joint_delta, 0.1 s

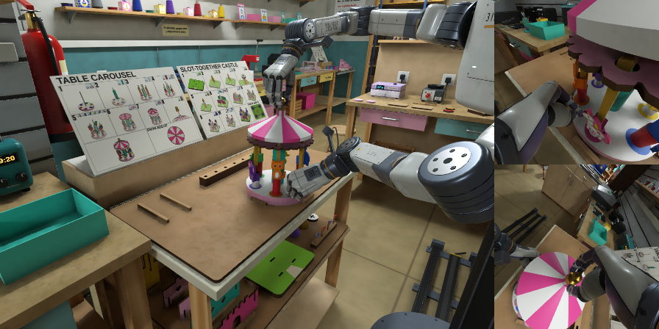R joints 103 66 -108 108 99 -45 -9, 535 -249 297, 0 1 -100, 68 73 1, 23, tips 15 24 125, 24 61 126, 6 62 126, -10 40 66, -21 39 59. L joints 47 4 -95 83 -2 -65 132, 503 -163 50, 19 -54 -82, -95 -33 -1, 0, tips 9 -52 120, 19 -42 122, 6 -46 63, -10 -43 56, -22 -42 51. Torso joints 804. Base. Camera 658 624 471, -2 -92 -39, -100 2 0

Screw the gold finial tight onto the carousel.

R507503492515452507578485t501507499i499495499m500498499r500500499l500500500 L497497498489500507501500t507494498i500506497m500501500r500500500l500500500 B500500500
